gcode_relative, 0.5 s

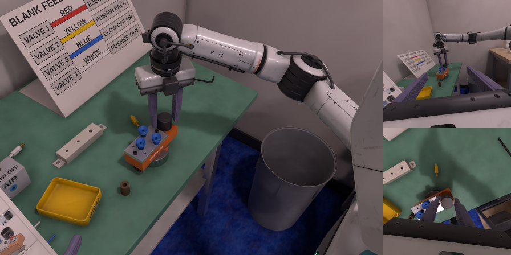R 591 -231 941, 0 0 -100, -52 -86 0, 47. L 395 123 1045, 39 -92 -7, -92 -39 -3, 128. Camera 200 251 1602, 36 -57 -74, -80 -60 7

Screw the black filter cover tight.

T1 G91 G1 X0.6 Y0.6 Z0.0 A0.0 B0.0 C60.3 S46.9
